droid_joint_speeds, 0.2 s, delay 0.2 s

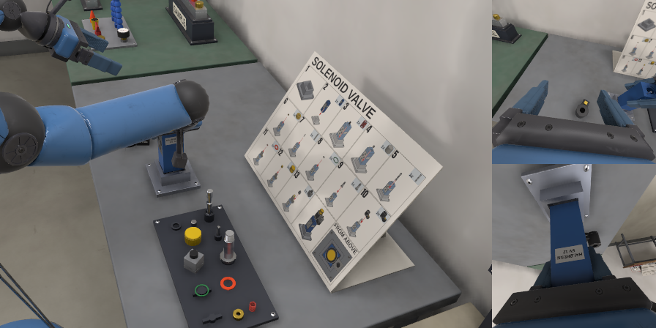R joints -23 22 58 43 -65 -76, 532 129 117, 4 69 -72, -100 6 0, 51. L joints 22 -23 121 18 -46 152, 457 311 217, 81 8 -58, 4 -100 -8, 94. Torso joints 845. Base. Camera 284 -674 709, 38 68 -63, 90 -44 7

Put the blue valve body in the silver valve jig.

[0.00, 0.03, -0.12, 0.03, 0.07, -0.07, 0.57, 0.00, 0.00, 0.00, 0.00, 0.00, 0.00, 0.00, 0.000, 0.000, 0.000, 0.00]
